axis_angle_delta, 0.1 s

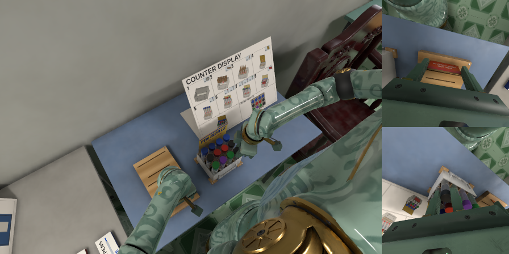R 310 -12 114, 13 11 -99, -71 70 -1, 24. L 285 262 62, -4 0 -100, 1 100 0, 79. Base. Camera 103 323 893, 43 -27 -86, -56 -83 -2

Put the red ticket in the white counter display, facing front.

right position: 0.0 0.0 0.0; rotation: -0.32 0.95 -0.07 0.1; gripper: 3.8
left position: 0.0 0.1 1.2; gripper: 6.9
base: 0.0 0.0 0.0
